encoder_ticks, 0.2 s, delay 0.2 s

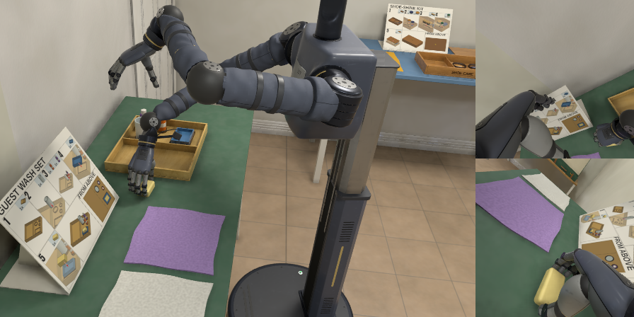R joints 54 24 -77 61 93 -45 -54, 576 -75 28, 0 0 -100, 26 97 0, 65, tips 16 5 125, 21 84 125, 4 85 125, -13 85 122, -28 90 109. L joints 101 12 -83 87 -116 89 -107, 588 -33 431, 0 0 -100, -100 0 0, 96, tips 15 12 123, 21 -106 124, 4 -106 125, -13 -107 122, -28 -104 102. Torso joints 830. Base. Camera 432 1194 975, -11 -83 -54, -99 9 6
2657,2323,1171,2741,3103,1533,1430,65,16,5,125,21,84,125,4,85,125,-13,85,122,-28,90,109,3193,2184,1100,3035,731,3065,835,96,15,12,123,21,-106,124,4,-106,125,-13,-107,122,-28,-104,102,830,0,0,2048

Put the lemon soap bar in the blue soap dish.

2688,2393,1161,2840,3103,1513,1483,51,16,24,124,21,72,124,4,80,125,-13,82,122,-28,90,109,3194,2183,1101,3034,731,3066,835,96,15,12,123,21,-106,124,4,-106,125,-13,-107,122,-28,-104,102,829,0,0,2048
